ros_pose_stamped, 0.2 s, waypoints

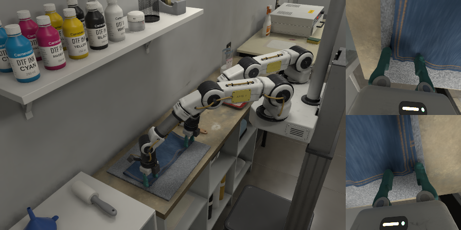R 420 244 30, 10 1 -99, -3 -100 -1, 44. L 433 553 29, 0 0 -100, -4 -100 0, 48. Camera -163 1255 961, 46 -69 -55, -84 -54 -3
right_pose: {position: {x: 0.4199, y: 0.2440, z: 0.0297}, orientation: {x: -0.999, y: 0.018, z: -0.050, w: 0.003}}
right_gripper: {position: 0.0440}
left_pose: {position: {x: 0.4333, y: 0.5527, z: 0.0292}, orientation: {x: 1.000, y: -0.019, z: 0.000, w: 0.001}}
left_gripper: {position: 0.0481}

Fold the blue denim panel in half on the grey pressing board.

right_pose: {position: {x: 0.4201, y: 0.2439, z: 0.0285}, orientation: {x: -0.999, y: 0.018, z: -0.051, w: 0.002}}
right_gripper: {position: 0.0475}
left_pose: {position: {x: 0.4336, y: 0.5525, z: 0.0282}, orientation: {x: 1.000, y: -0.019, z: 0.000, w: 0.000}}
left_gripper: {position: 0.0480}
